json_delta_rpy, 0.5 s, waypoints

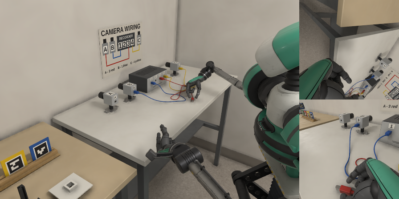R 317 -571 27, 1 64 -77, 100 0 1, 13, tips 15 27 124, 15 67 126, 7 44 74, -10 40 66, -22 39 59. L 478 -6 135, 24 -93 27, -27 20 94, 15, tips 15 -26 124, 15 -68 125, 6 -43 74, -10 -40 66, -22 -40 60. Base. Camera 446 719 612, 9 -90 -43, -99 -10 0

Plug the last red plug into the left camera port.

{"right": {"position": {"x": 2.0, "y": 7.7, "z": -13.3}, "thumb": {"thumb_x": -0.1, "thumb_y": 0.0, "thumb_z": 0.0}, "index": {"index_x": -0.2, "index_y": 0.4, "index_z": -0.1}, "middle": {"middle_x": -0.1, "middle_y": 0.2, "middle_z": 0.1}, "ring": {"ring_x": 0.0, "ring_y": 0.0, "ring_z": 0.1}, "little": {"little_x": -0.1, "little_y": -0.3, "little_z": -0.6}}, "left": {"thumb": {"thumb_x": -0.1, "thumb_y": 0.6, "thumb_z": -0.1}, "index": {"index_x": -0.1, "index_y": -0.4, "index_z": -0.2}, "middle": {"middle_x": -0.1, "middle_y": -0.2, "middle_z": 0.3}, "ring": {"ring_x": 0.0, "ring_y": -0.1, "ring_z": -0.6}, "little": {"little_x": 0.1, "little_y": 0.7, "little_z": -0.6}}}
